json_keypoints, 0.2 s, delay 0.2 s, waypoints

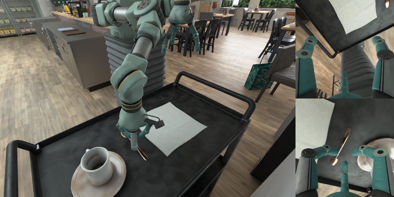R 570 -393 870, 0 0 -100, -8 -100 0, 35, tips 0 -26 133, 22 13 133, -22 13 132. L 448 -70 1110, 0 0 -100, 0 -100 0, 142, tips 0 82 147, 71 -41 147, -71 -41 147. Camera 862 -554 1279, -65 49 -57, 62 79 -2
{"right": {"points": [570.3, -392.3, 989.9, 572.5, -365.4, 869.8, 567.8, -420.0, 870.0], "thumb": [0.0, -25.5, 132.5], "index": [22.0, 12.6, 132.6], "middle": [-22.1, 12.5, 132.4]}, "left": {"points": [447.9, -70.6, 1230.0, 447.7, -151.5, 1109.9, 447.4, 10.6, 1110.0], "thumb": [0.0, 82.0, 146.6], "index": [71.1, -41.0, 146.5], "middle": [-71.1, -41.0, 146.5]}}

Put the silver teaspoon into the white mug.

{"right": {"points": [570.7, -384.6, 976.9, 570.8, -356.7, 856.9, 570.1, -412.9, 857.0], "index": [21.7, 12.7, 132.7], "middle": [-22.1, 13.0, 133.0]}, "left": {"points": [447.7, -70.8, 1230.0, 447.7, -151.9, 1110.1, 447.3, 10.2, 1110.0]}}
